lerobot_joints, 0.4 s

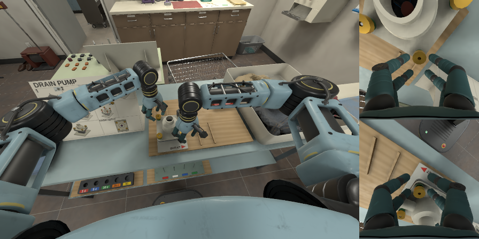R joints 84 36 -92 121 83 -88 -38, 366 -76 119, 0 1 -100, -53 85 1, 33, tips 18 -25 132, 19 24 131, -19 26 131, -19 -26 131. L joints 80 20 -83 83 80 -92 4, 503 48 120, 0 0 -100, -53 85 0, 35, tips 19 26 131, 19 -26 131, -19 -20 130, -19 20 129. Torso joints 713. Base. Head -9 54. Camera 126 -12 583, 57 -9 -82, -15 -99 0
{"right_j1.pos": 83.8, "right_j2.pos": 36.5, "right_j3.pos": -91.6, "right_j4.pos": 120.7, "right_j5.pos": 83.0, "right_j6.pos": -87.7, "right_j7.pos": -37.7, "right_grip.pos": 30, "right_thumb_x.pos": 18.1, "right_thumb_y.pos": -25.1, "right_thumb_z.pos": 131.5, "right_index_x.pos": 18.6, "right_index_y.pos": 24.1, "right_index_z.pos": 131.2, "right_middle_x.pos": -18.6, "right_middle_y.pos": 25.5, "right_middle_z.pos": 131.1, "right_ring_x.pos": -18.6, "right_ring_y.pos": -25.6, "right_ring_z.pos": 131.3, "left_j1.pos": 79.5, "left_j2.pos": 20.2, "left_j3.pos": -83.0, "left_j4.pos": 83.2, "left_j5.pos": 79.7, "left_j6.pos": -92.0, "left_j7.pos": 4.2, "left_grip.pos": 32, "left_thumb_x.pos": 18.8, "left_thumb_y.pos": 26.0, "left_thumb_z.pos": 131.1, "left_index_x.pos": 18.6, "left_index_y.pos": -25.6, "left_index_z.pos": 131.3, "left_middle_x.pos": -18.6, "left_middle_y.pos": -19.9, "left_middle_z.pos": 129.7, "left_ring_x.pos": -18.6, "left_ring_y.pos": 19.8, "left_ring_z.pos": 129.5, "t1.pos": 712.9, "forward.pos": 0.0, "left.pos": 0.0, "turn_left.pos": 0.0, "pan.pos": -8.7, "tilt.pos": 54.5}

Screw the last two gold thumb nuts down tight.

{"right_j1.pos": 86.0, "right_j2.pos": 37.5, "right_j3.pos": -93.2, "right_j4.pos": 118.2, "right_j5.pos": 84.3, "right_j6.pos": -86.2, "right_j7.pos": -102.5, "right_grip.pos": 30, "right_thumb_x.pos": 18.1, "right_thumb_y.pos": -25.3, "right_thumb_z.pos": 131.6, "right_index_x.pos": 18.6, "right_index_y.pos": 24.7, "right_index_z.pos": 131.2, "right_middle_x.pos": -18.6, "right_middle_y.pos": 24.9, "right_middle_z.pos": 131.1, "right_ring_x.pos": -18.6, "right_ring_y.pos": -25.8, "right_ring_z.pos": 131.3, "left_j1.pos": 76.4, "left_j2.pos": 23.4, "left_j3.pos": -79.7, "left_j4.pos": 89.5, "left_j5.pos": 77.4, "left_j6.pos": -94.5, "left_j7.pos": 67.4, "left_grip.pos": 31, "left_thumb_x.pos": 18.8, "left_thumb_y.pos": 24.9, "left_thumb_z.pos": 131.1, "left_index_x.pos": 18.6, "left_index_y.pos": -25.4, "left_index_z.pos": 131.6, "left_middle_x.pos": -18.6, "left_middle_y.pos": -24.7, "left_middle_z.pos": 130.7, "left_ring_x.pos": -18.6, "left_ring_y.pos": 24.3, "left_ring_z.pos": 130.5, "t1.pos": 712.7, "forward.pos": 0.0, "left.pos": 0.0, "turn_left.pos": 0.0, "pan.pos": -8.7, "tilt.pos": 54.5}
